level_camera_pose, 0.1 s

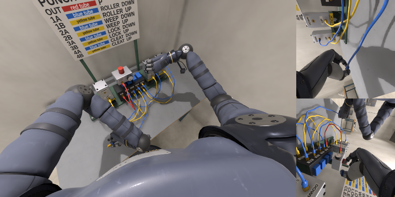R -5 410 469, -71 50 49, -57 0 -82, 12, tips 15 28 124, 15 66 125, 7 44 75, -10 40 66, -21 39 60. L -203 611 77, -66 62 -42, 53 0 -85, 1, tips 15 -36 124, 16 -58 125, 6 -45 63, -10 -43 56, -22 -42 51. Base. Camera 699, 0 85 53, 100 0 0
R499603367429550549443500418012t500500500i500500500m500500500r500500500l500500500 L449653269434562458553500415001t500500500i500500500m500500500r500500500l500500500 B500500500

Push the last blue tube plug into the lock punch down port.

R499602367429550549443500418011t501500500 L452648274429561465545500411000t502482494i503516494m500501500
